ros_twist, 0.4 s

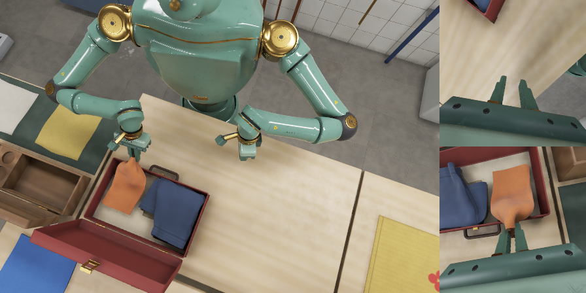R 429 -194 96, 45 -8 -89, -17 -99 0, 10. L 377 188 156, 17 0 -99, -97 -17 -16, 28. Base. Camera 637 142 1060, -29 -4 -96, -14 99 0

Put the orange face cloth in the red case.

right_twist: {linear: {x: -0.072, y: 0.018, z: -0.016}, angular: {x: 0.00, y: 0.05, z: -0.03}}
right_gripper: {position: 0.008}
left_twist: {linear: {x: 0.000, y: 0.000, z: 0.000}, angular: {x: 0.00, y: 0.00, z: 0.00}}
left_gripper: {position: 0.028}
cmd_vel: {linear: {x: 0.000, y: 0.000}, angular: {z: 0.000}}
